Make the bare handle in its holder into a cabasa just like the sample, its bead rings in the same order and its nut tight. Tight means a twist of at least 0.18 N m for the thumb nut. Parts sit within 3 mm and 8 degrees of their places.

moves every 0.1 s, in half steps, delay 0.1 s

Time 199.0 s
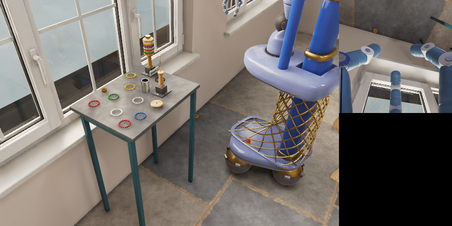C537 R590634688501600500423500436051t500466646i529517646m471517646e653548645

B541453500
B538456500
B534460500
B529466500
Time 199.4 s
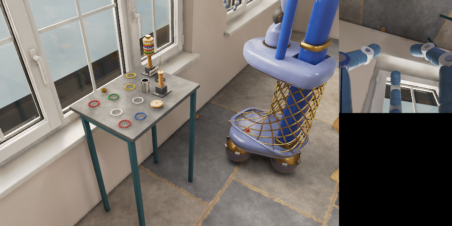C537 R594634715501600500423500436051t500466646i529517646m471517646e657548670

B523472500
B518479500
B512486500
hold
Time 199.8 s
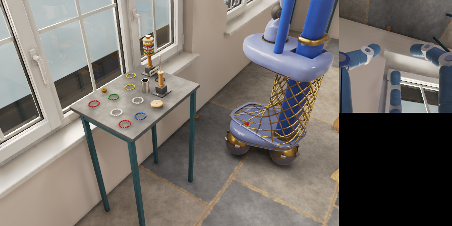C537 R597634729501600500423500436051t500466646i529517646m471517646e659548682

R500498497
hold
hold
hold
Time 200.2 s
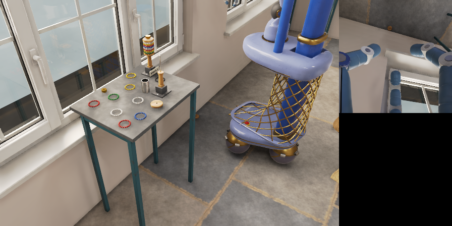C537 R597634730501600500423500436051t500466646i529517646m471517646e659548683

hold
hold
hold
R500500500
R500504500
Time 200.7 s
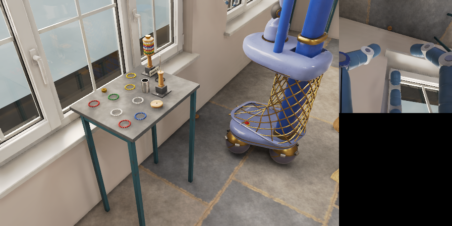C537 R597634730501600500423500436051t500466646i529517646m471517646e659548683

R500512500e500512500
R500518500e501522499
R500524500e501528499
R500530500e500532500
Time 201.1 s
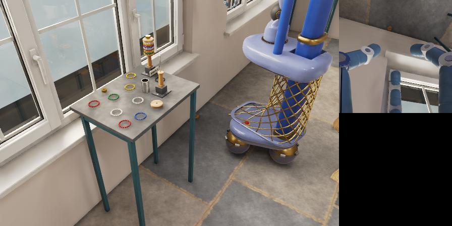C537 R597638730501600500423500436051t500466646i529517646m471517646e659552682

R500536500e500538500
R500542500e500542500
R500546500e499542501
R501552501e497540503
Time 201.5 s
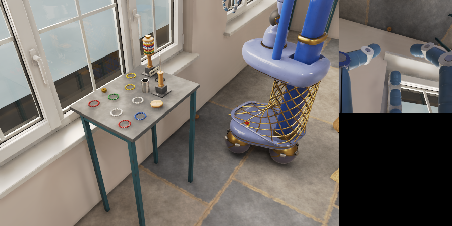C537 R596649730501600500423500436051t500466646i529517646m471517646e659561683

R500546500e499540501
R500542500e500540500
R500540500e500540500
R500540500e500540500
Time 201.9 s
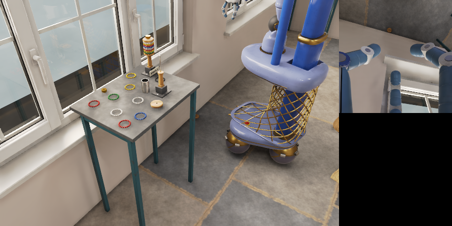C537 R596657730501600500423500436051t500466646i529517646m471517646e658570683

R500536500e501540499
R500538500e501540499
R500542500e500540500
R500540500e500540500
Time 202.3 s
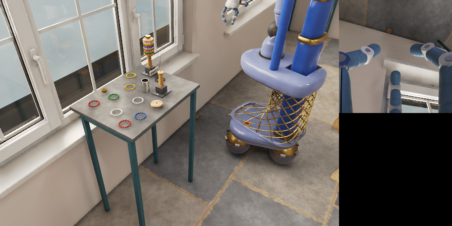C537 R596666730501600500423500436051t500466646i529517646m471517646e658579683

R500538500e501540499
R500540500e501540499
R500540500e500540500
R500538500e500540500
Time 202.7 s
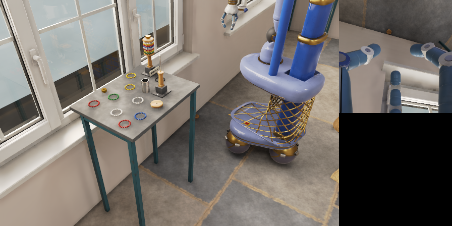C537 R596675730501600500423500436051t500466646i529517646m471517646e658588683

R500538500e501540499
R500538500e501540499
R500538500e501540499
R500542500e500540500
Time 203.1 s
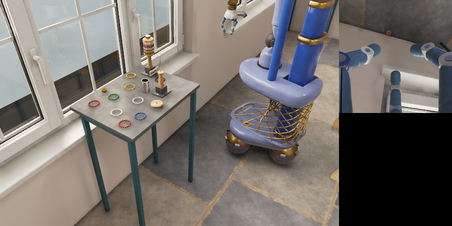C537 R596683730501600500423500436051t500466646i529517646m471517646e658596683

R500542500e500540500
R500540500e500540500
R500538500e501540499
R501538501e503540500
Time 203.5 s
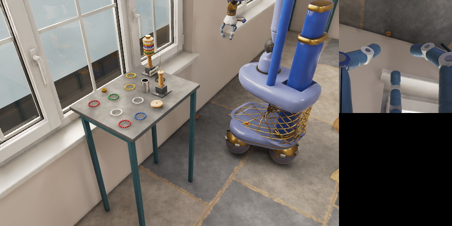C537 R596693730501600500423501436051t500466646i529517646m471517646e658605683

R501542501e500540500
R500540500e500540500
R500538500e501540499
R501540499e501540499
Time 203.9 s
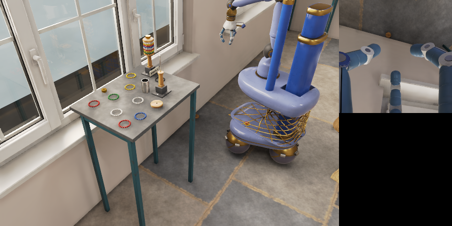C537 R597701730501600500423500436051t500466646i529517646m471517646e658614683

R500538500e500540500
R500538500e500540500
R500540500e500540500
R500540500e500540500
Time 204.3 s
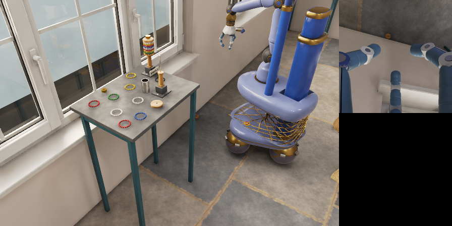C537 R597710730501600500423500436051t500466646i529517646m471517646e658623683

R500540500e500540500
R500540500e500540500
R500538500e500540500
R500540500e500540500
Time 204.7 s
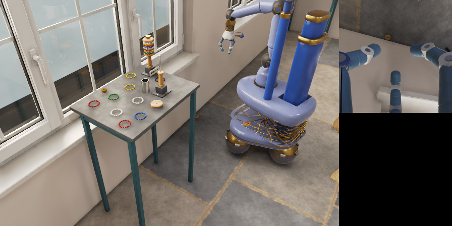C537 R597719730501600500423501436051t500466646i529517646m471517646e658632683

R500540500e500540500
R500540500e500540500
R500538500e500540500
R500536500e503540500
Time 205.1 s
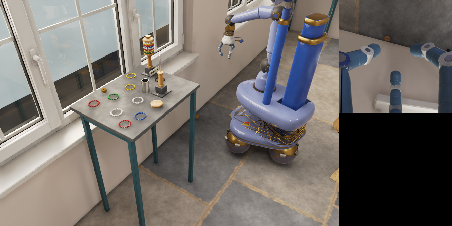C537 R597728730501600500423501436051t500466646i529517646m471517646e658641683

R500530500e504540499
R500524500e504536499
R500518500e501524499
R500510500e500512500
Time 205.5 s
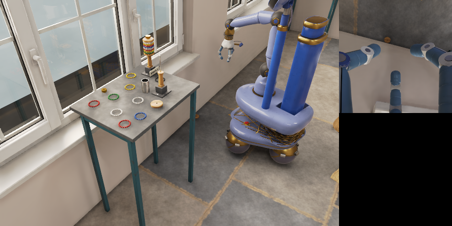C537 R597733730501600500423500436051t500466646i529517646m471517646e659648682

R500504500
hold
R500502500
hold
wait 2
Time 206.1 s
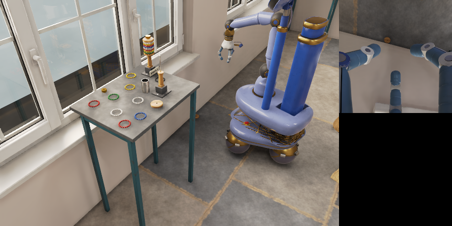C537 R597734730501600500423500436051t500466646i529517646m471517646e659648683

R500510500e500508500
R500524500e500524500
R500538500e500538500
R500550500e497542500
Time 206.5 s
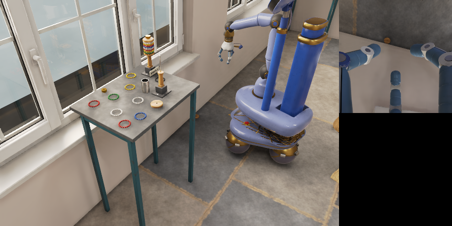C537 R597739730501600500423501436051t500466646i529517646m471517646e659653683

R500552500e496542501
R500546500e499542501
R500540500e500542500
R500538500e501542499
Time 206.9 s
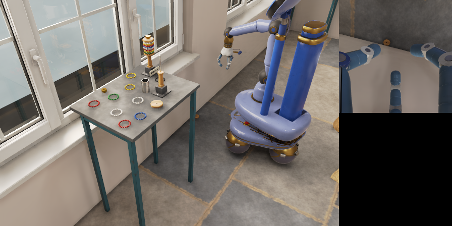C537 R597749730501600500423501436051t500466646i529517646m471517646e658662683

R500538500e503542500
R500532500e504542499
R500518500e504528499
R500504500
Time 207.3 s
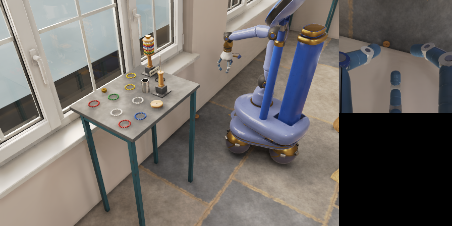C537 R597756730501600500423500436051t500466646i529517646m471517646e659671683

hold
hold
hold
R497506503500502500500i501500500m499500500
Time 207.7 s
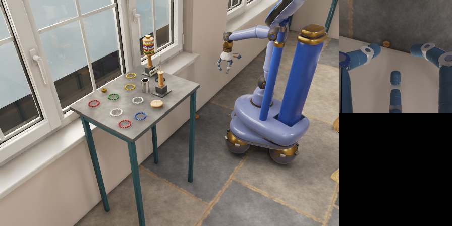C537 R597756730501600500423500436051t500466646i529517646m471517646e659670683

R494516506500506500500t500498500i502501500m498501500
R490528510500512500500
R484540513500516500500t500497500i503502500m497502500
R477554517500522500500
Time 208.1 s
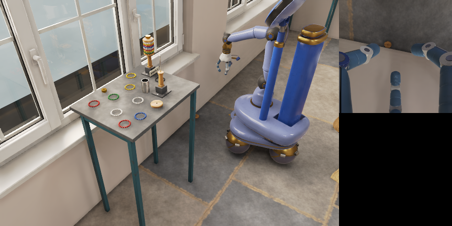C537 R594762732501600500418501442055t500464646i531518646m469518646e654671684

R475566520500526500500t500497500i503501500m497501500
R473574521501528501500t500497500i503501500m497501500
R475578523501530501500t500497500i502501500m497501500
R473578524501532501500t500496500i503502500m497502500
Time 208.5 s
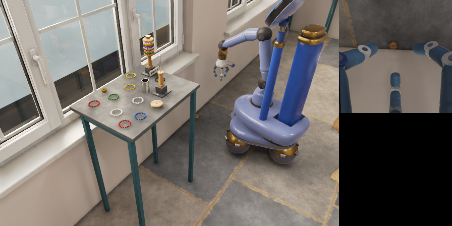C537 R589777736501600499408501461062t500461646i534519646m466519646e640673689

R470576527501532501500
R470576527501530501500t500496500i504502500m497502500
R469578526501530501500
R469578523501530501500t500496500i504502500m496502500
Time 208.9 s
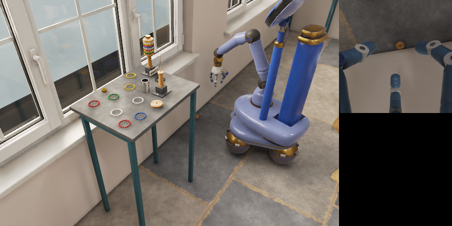C537 R582794742501600499401501483070t500457646i537521646m463521646e624680696

R469578520500530503500t500498500
R470578521500532503500t500496500i504503500m496503500
R472578523501532501500t500498500i502502500m498502500
R472578523501530501500t500495500i504503500m496503500
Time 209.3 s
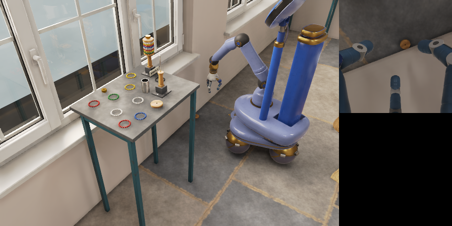C537 R576812747501600499400501507078t500453646i541523646m460523646e610690703

R472576523501530501500t500498500i502501500m498501500e445556524
R472574523501530501500t500495500i504502500m496502500e449558523
R475574523501528501500t500498500i502501500e455560526
R477574520500524503500t500496500i504502500m496502500e462560527
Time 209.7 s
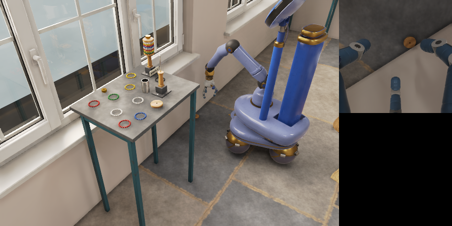C537 R570828752501600499404502529085t500449646i544525646m456525646e598703709

R477572517500520503500t500498500i502501500m498501500
R480566514501518501500t500497500i503502500m497502500
R484562513501516501500m498501500
R484562510501514501500t500498500i502501500m498501500
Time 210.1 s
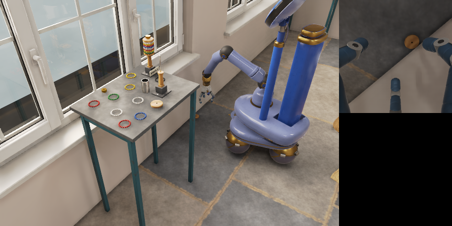C537 R566843755501600499409501542091t500446646i547527646m454527647e591716713

R484562510501514501500t500498500i502501500m498501500
R484562510501514501500t500498500m498501500
R484562510500514503500t500498500i502501500m498501500
R484560510500512503500t500498500m498501500
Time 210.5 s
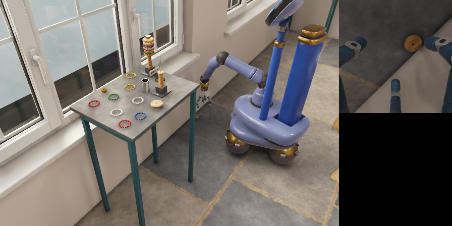C537 R562857757501600499414501552096t500444646i548528646m452528647e587729717

R486556511501512501500t500498500i502501500
R489546509501510501500
R492536506501508501500
R493524504501506501500
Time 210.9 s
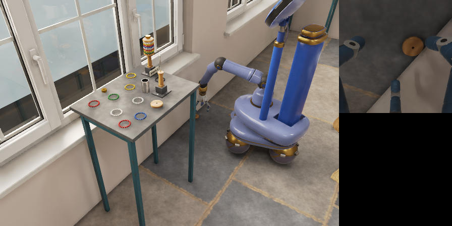C537 R560868759500600499419501558099t500442646i550529646m451529647e585739719

R494514503500504500500
R499506501
hold
hold
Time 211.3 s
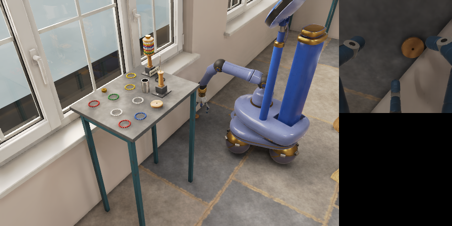C537 R559870759500600499420501560099t500442646i550529646m451529647e585742719

hold
R499502501
R497506503t500502500i498499500m501499500
R494512506i499499500
R492514509t500503500i497499500m502499500
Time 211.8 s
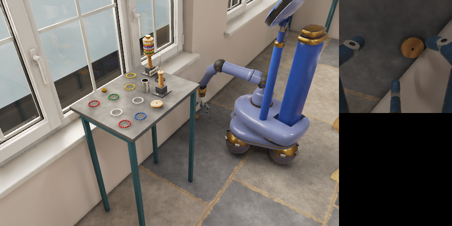C537 R559871760500600499420501560098t500443646i549528646m451528647e585744719

R490518510t500504500i495497500m505498500
R490522510t500501500i498499500m502499500
R489524509i497498500m502499500
R487524510t500505500i492496500m507496500
